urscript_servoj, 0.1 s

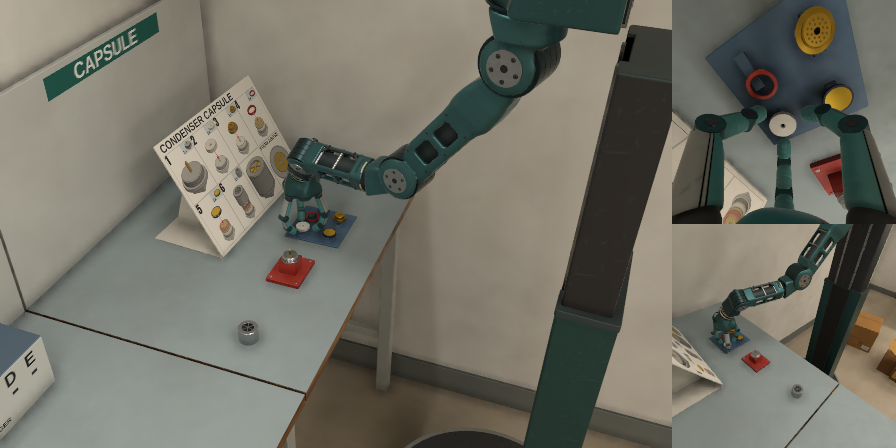R joints 14 28 57 -31 -58 -127, 557 -165 25, 0 0 -100, -56 83 0, 47, tips 0 -32 152, 27 16 153, -27 16 153. Torso joints 811. Base. Camera -87 1129 1056, 32 -75 -58, -92 -40 0
servoj([0.2379, 0.4953, 0.9927, -0.5418, -1.0058, -2.2190])
rq_move(174)
set_thumb([0.000, -0.032, 0.152])
set_index([0.027, 0.016, 0.153])
set_middle([-0.027, 0.016, 0.153])
set_torso([0.811])
set_base([0.000, 0.000, 0.0000])

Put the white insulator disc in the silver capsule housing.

servoj([0.2414, 0.4947, 0.9902, -0.5411, -1.0019, -2.2206])
rq_move(192)
set_thumb([0.000, -0.028, 0.152])
set_index([0.023, 0.013, 0.153])
set_middle([-0.023, 0.013, 0.153])
